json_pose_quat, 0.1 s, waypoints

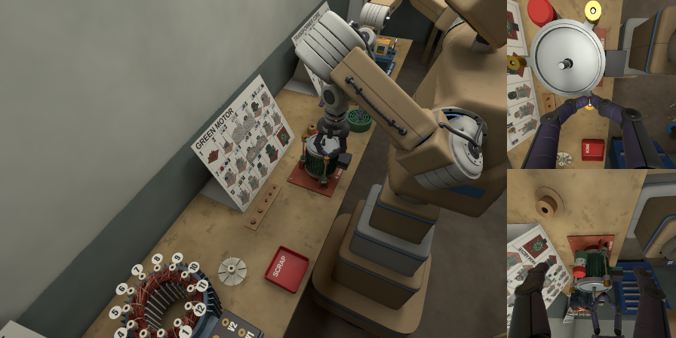R 312 -118 181, 5 54 -84, -100 9 0, 126, tips 0 -75 146, 0 74 147. L 277 103 173, 1 -1 -100, -100 -6 0, 0, tips 0 6 144, 0 -11 145. Base. Camera 124 745 862, 38 -54 -76, -87 -48 -9
{"right": {"position": [0.312, -0.118, 0.181], "rotation": [0.209, -0.646, 0.709, 0.193], "gripper": 0.126, "thumb": [0.000, -0.075, 0.146], "index": [0.000, 0.074, 0.147]}, "left": {"position": [0.277, 0.103, 0.173], "rotation": [0.003, 0.728, -0.686, 0.006], "gripper": 0.000, "thumb": [0.000, 0.006, 0.144], "index": [0.000, -0.011, 0.145]}, "base": [0.000, 0.000, 0.000]}

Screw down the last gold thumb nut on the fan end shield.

{"right": {"rotation": [0.208, -0.646, 0.709, 0.193]}, "left": {"position": [0.278, 0.108, 0.168], "rotation": [0.000, 0.666, -0.746, 0.001], "thumb": [0.000, -0.010, 0.136], "index": [0.000, 0.014, 0.132]}}
